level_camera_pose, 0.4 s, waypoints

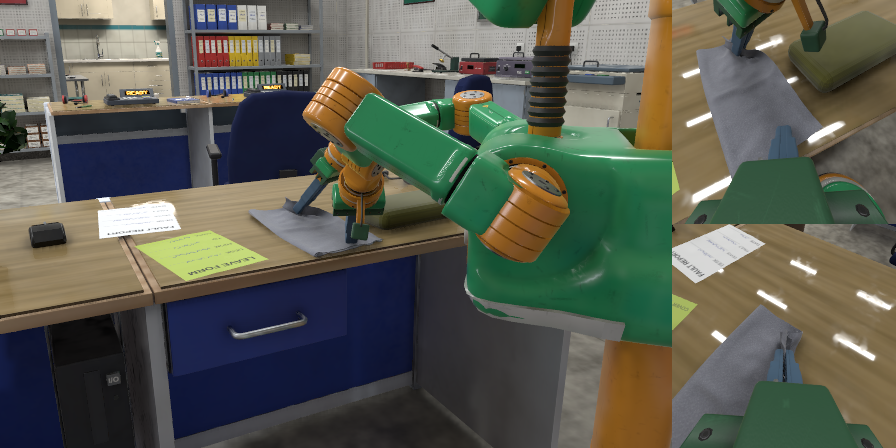R -74 319 1181, -56 75 35, 54 1 84, 3. L 25 324 998, -7 74 67, 100 1 9, 0. Camera 476, 0 29 96, 100 1 0
R481580545444575535554501584003 L506581500493574567600501509000

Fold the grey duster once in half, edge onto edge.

R481580545444575535554501584000 L506581500493574567599501510000
